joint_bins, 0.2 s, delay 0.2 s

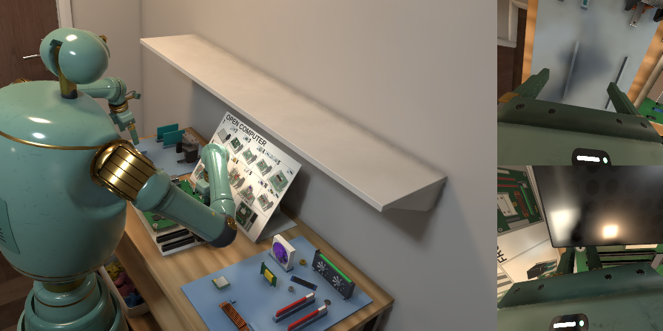R joints 49 26 -50 101 98 -136 -160, 465 -144 43, 0 0 -100, -99 10 0, 22. L joints 50 64 -45 118 96 -104 67, 468 320 123, 25 -4 -97, -17 -98 0, 110. Torso joints 299. Base. Camera -404 -942 964, 68 51 -53, 66 -75 11

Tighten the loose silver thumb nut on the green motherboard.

128 128 128 128 128 128 130 0 128 128 128 128 128 128 128 254 128 128 128 128
